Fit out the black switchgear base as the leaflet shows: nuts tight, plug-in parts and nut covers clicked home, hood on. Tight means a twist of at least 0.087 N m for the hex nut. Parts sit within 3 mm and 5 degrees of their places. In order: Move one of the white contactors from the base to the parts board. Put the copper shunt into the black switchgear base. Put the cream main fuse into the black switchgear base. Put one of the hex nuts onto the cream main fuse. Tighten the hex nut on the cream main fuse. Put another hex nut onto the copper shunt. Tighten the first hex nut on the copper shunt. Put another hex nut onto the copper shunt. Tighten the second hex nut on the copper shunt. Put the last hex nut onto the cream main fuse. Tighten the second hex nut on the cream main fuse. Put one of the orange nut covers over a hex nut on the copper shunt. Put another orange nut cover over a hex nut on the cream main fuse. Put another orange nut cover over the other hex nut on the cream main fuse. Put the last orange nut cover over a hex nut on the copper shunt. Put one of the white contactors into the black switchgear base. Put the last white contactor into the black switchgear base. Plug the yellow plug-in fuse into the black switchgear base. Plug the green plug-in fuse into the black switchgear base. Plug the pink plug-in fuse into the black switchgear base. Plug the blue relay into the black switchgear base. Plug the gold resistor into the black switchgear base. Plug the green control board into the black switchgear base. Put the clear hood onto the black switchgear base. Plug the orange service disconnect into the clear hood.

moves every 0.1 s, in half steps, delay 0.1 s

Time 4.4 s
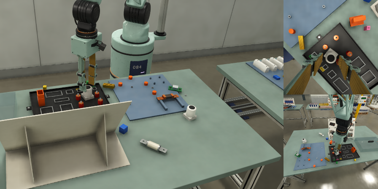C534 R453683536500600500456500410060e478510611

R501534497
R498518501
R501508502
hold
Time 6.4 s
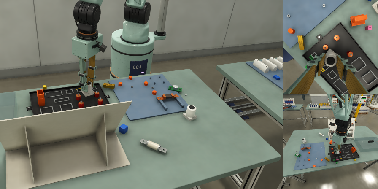C534 R453681536500600500457500410041e478511611

R569454513
R592492517502496499500
R602518518
R604520521
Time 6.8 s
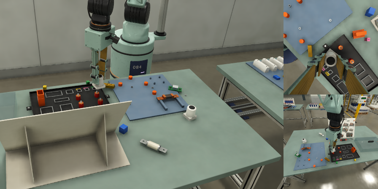C534 R468674538499600500458500409041e487504618

R604520521501498497500
R604522521501496497500
R603522519
R601522521502496496500
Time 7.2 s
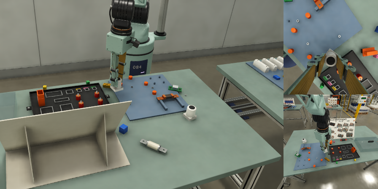C534 R489678543497600500460499408041e497503618

R601520521
R596522519
R569526513501498494500
R539530507
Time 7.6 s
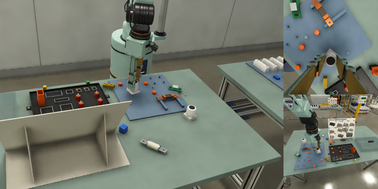C534 R509682546497600500461499408041e508504617

R515528504
R506520501
R500512500
R499508498
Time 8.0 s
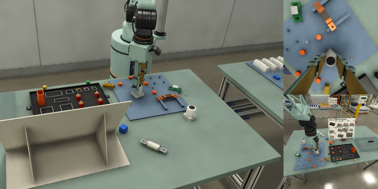C534 R512688547500600501462501408041e510506614

hold
R500502500
hold
hold
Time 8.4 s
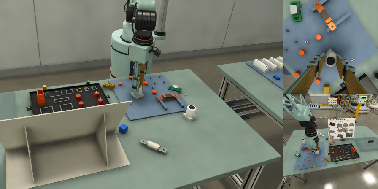C534 R512688547500600501462501408041e510506613

R500502500500500500514
R500502500500500500512
hold
hold
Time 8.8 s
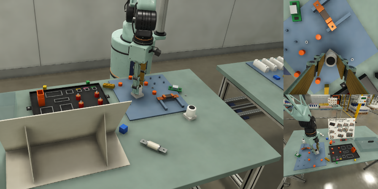C534 R512688547500600501462500408050e510506613

hold
hold
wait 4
R500472500
R504444499500498500500
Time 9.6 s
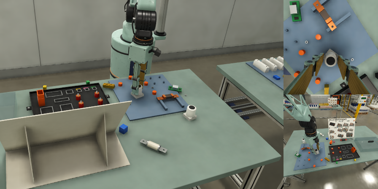C534 R512688547500600501462501408053e510506613

R523430499500488500500
R547448494500474500500
R570480493501460502500
R585508493502450499491
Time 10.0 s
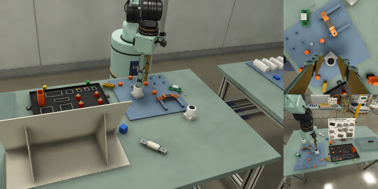C534 R519676546499600500473500404053e512501622

R594528489502444499500
R595530491501442497500
R595528491501444497500
R588526491499450496500
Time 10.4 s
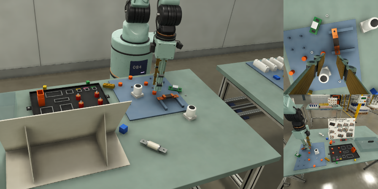C534 R538681544498600501513501401044e522504618

R569520494499462496500
R545514498499476496500
R522508500499488496500
hold
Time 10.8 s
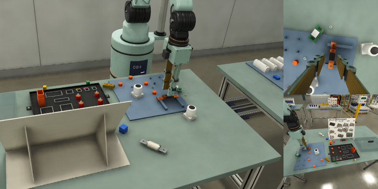C534 R550685543498600501536501407044e531508614

hold
hold
R499516496499500498500
R500530493
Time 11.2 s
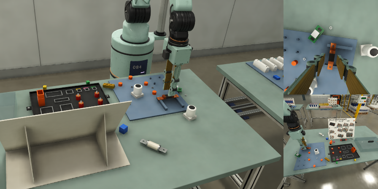C534 R550685543499600500537500407044e531508614

R501536494
R500528500
R500516500
R500506500
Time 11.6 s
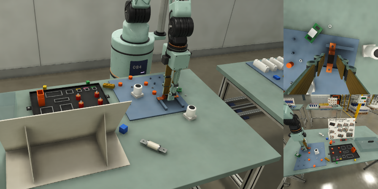C534 R550691543500600500537500407044e532511609

hold
R500500500499500498460
R500500500500500500460
R498500501500500500460
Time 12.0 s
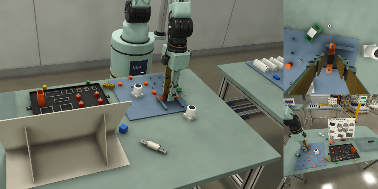C534 R550692542500600500537500407043e532511609

R501500502500500500461
hold
hold
hold
hold
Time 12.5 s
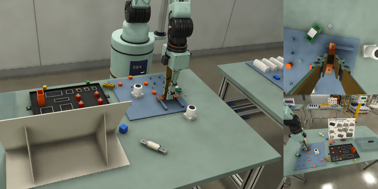C534 R550692543500600500537500407021e532511609

R499468498
R492438498
R467420498
R438434494
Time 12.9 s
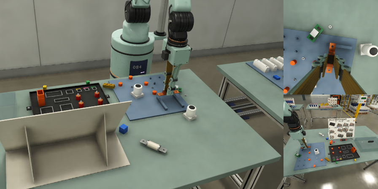C534 R549683543500600499537499407021e530508613

R409458492
R396482489
R388500489
R388500489
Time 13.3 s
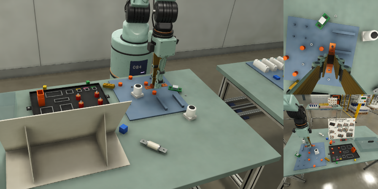C534 R531676541502600500537499407021e519503619

R388498489
R388500489
R387500490
R387500490499498506500
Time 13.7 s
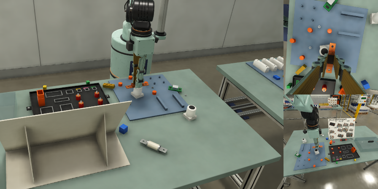C534 R508676539502600500537499407021e508503618

R388498492
R390498491
R388500489501500504500
R388502489
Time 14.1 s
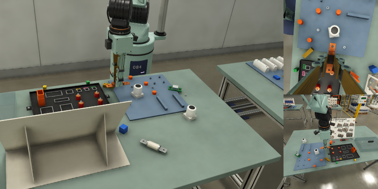C534 R485675537502600500538499408021e496504617

R388500489
R390502491
R398518489
R412536492
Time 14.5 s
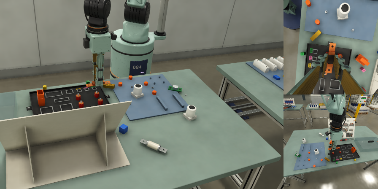C534 R462676535502600500538499408021e485507615

R445544494
R477540499
R497528499
hold
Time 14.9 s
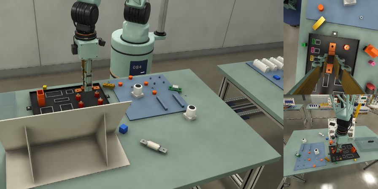C534 R453683534502600500538500407021e477512610

hold
hold
R501508497
R501516497
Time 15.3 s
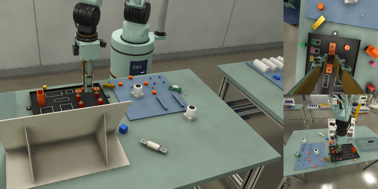C534 R453684534500600500538500408021e477512609

R501518497
R500516500
R501514502
R500516500
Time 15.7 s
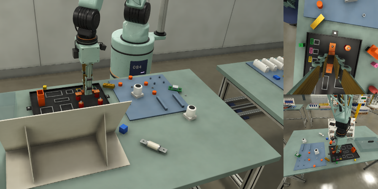C534 R453688534500600500538500408021e477514607

R500510500
hold
hold
R500502500500498500514
R500502500500498500510
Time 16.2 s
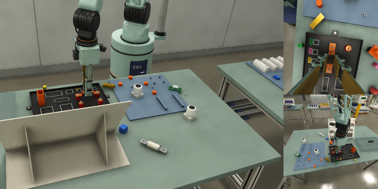C534 R453690534500600500538500408021e476514606

hold
hold
hold
hold
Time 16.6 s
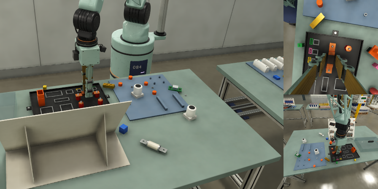C534 R453690534500600500539500408036e476515605

hold
hold
hold
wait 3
R500466500500500500513
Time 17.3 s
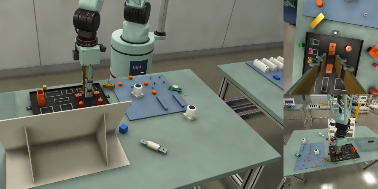C534 R453690534500600500539500408032e476515606

R505434494500502500500
R526422475500510500500
R551442451500516500500
R572472432502522499500
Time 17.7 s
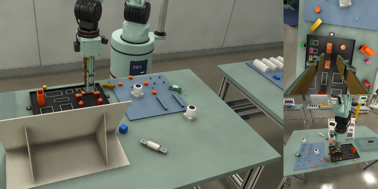C534 R456678530500600499535499406045e479510611

R581492423502526499500
R583510416502528499500
R585508418499526498500
R583508419497526499500
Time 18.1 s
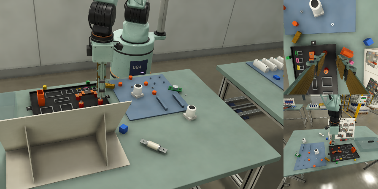C534 R472676515499600501517501401045e488514604

R586510420497526499500
R586508420496526498500
R586508420498526497500
R583508419496526498500
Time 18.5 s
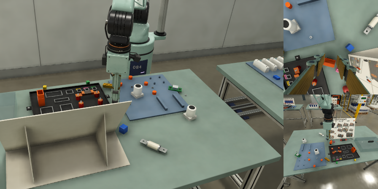C534 R490677498499600501498501400045e497521593

R583510416496526498500
R583508419496526498500
R583508419496528498500
R585510418496528498500
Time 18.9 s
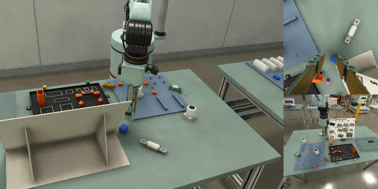C534 R506678482499600501479501402045e506530582

R585508418496526498500
R581510420496524498500
R577508425496524498500
R560508442496520498500
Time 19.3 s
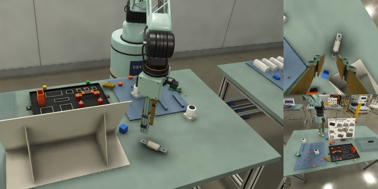C534 R523680466499600501461501408045e515542572

R542506459496514498500
R520504479
hold
hold
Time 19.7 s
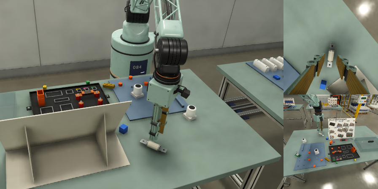C534 R531681458499600501454501411045e520551566

hold
R499524498
R499548498
R502564499
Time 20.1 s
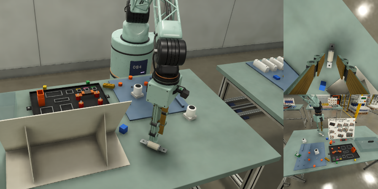C534 R531683458500600500454500411045e520550566

R500556500
R500546500
R500540500
R500522500
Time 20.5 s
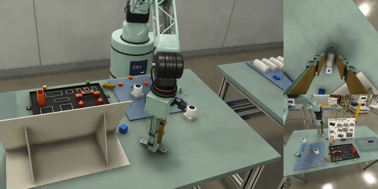C534 R531694458500600500454500411045e520555563

R500508500
hold
R500500500500500500460
R500502500500500500460
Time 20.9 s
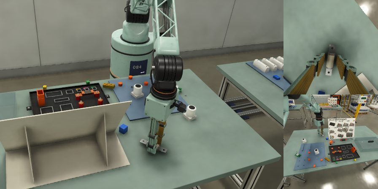C534 R531696458500600500454500411045e520556562

R500500500500500500460
hold
R500500500500500500466
hold
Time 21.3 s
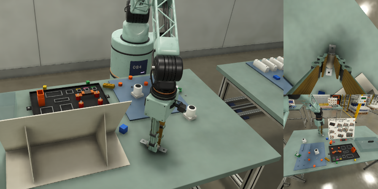C534 R531696458500600500454500411024e520556562

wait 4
R500468500
R498434501
R490402510500498500500
R479404519500496500500
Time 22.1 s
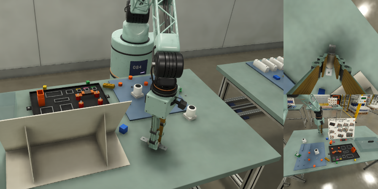C534 R531690458500600500454500411024e520554564

R453432542503484501500
R431464562503474501500
R416492572502468499500
R414498576502470499500
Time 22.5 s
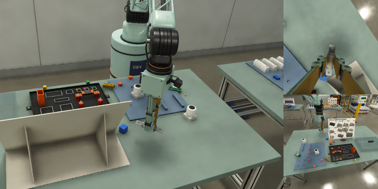C534 R522676466500600499463499407024e515541573

R414500576503470501500
R414502576504470502500
R414500576504470502500
R413500574504470502500
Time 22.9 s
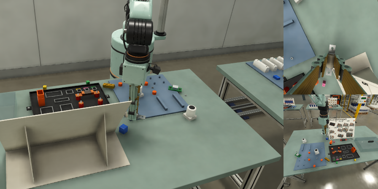C534 R505676481502600498485498401024e505529583

R415502575504470502500
R415502575504470502500
R415502575502470503500
R414500576502470503500
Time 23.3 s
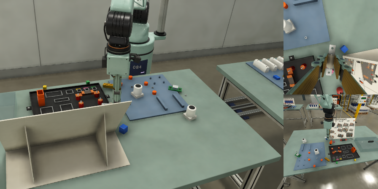C534 R487677497502600498507498400024e495522592

R415502575502472503500
R417504574504472502500
R423518567504472502500
R431534559504476502500
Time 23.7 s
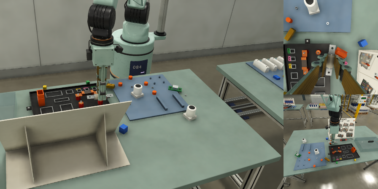C534 R470677512501600498527498404024e486516601

R457546537502486503500
R481542515
R498526501
hold
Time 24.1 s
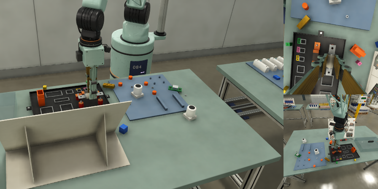C534 R460685521502600499538498408024e480516602

R502500499
R500500500500500500500
R500502500
R499506498
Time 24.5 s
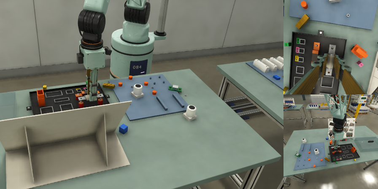C534 R460686521500600500538500408024e481517601

R499516498
R499518498
R500516500
R500516500
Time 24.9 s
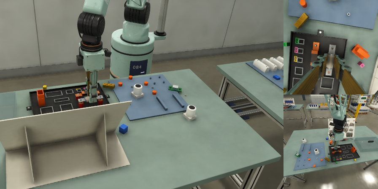C534 R460689520501600500538500408024e480519599

R500518500
hold
R500502500
hold
